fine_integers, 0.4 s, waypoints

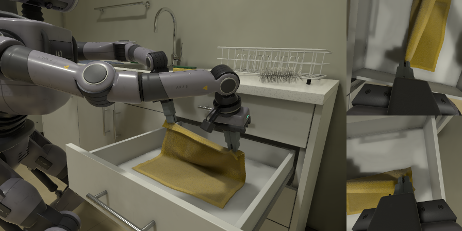R 687 -290 753, 33 27 -90, 73 -68 6, 4. L 528 -96 772, 26 -16 -95, -68 -73 -6, 3. Camera 431 -877 998, 13 96 -26, 99 -12 5
68654,-28978,75302,-27072,-11959,-6384,409,52766,-9649,77170,28291,-11366,4786,281

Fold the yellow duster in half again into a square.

68031,-29932,73302,-27081,-11966,-6391,628,51651,-10540,74170,28346,-11327,4773,25
